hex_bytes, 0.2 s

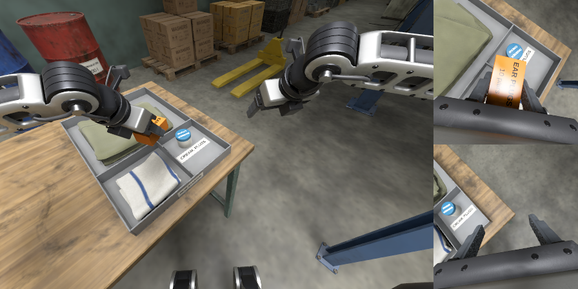R 135 269 359, -13 85 50, 97 0 25, 85. L -180 309 326, 18 86 49, 94 0 -35, 51. Base. Head -3 49. Camera 475, 0 75 66, 100 0 0

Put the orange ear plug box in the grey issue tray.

8008008008008008003B48769198D675C81E8F490C800800800800800
